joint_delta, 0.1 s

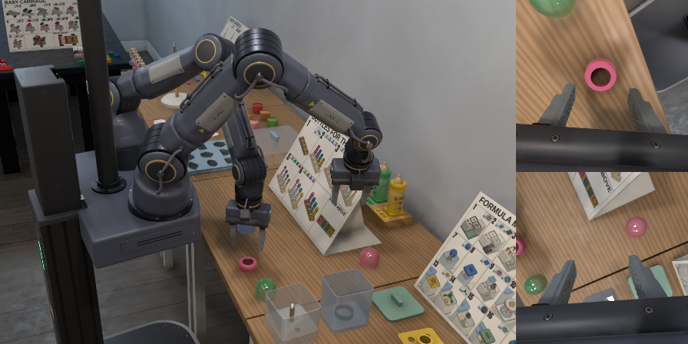R joints 31 28 8 93 -6 51 -85, 478 -362 242, 13 26 -96, 89 -45 0, 62. L joints -51 78 13 86 -39 40 -38, 271 -218 78, 0 0 -100, -78 63 0, 62. Torso joints 594. Base. Camera -313 -1306 954, 43 77 -47, 88 -48 3

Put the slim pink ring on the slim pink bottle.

R500500500499500500500500 L499516495493496490502500 B500500500
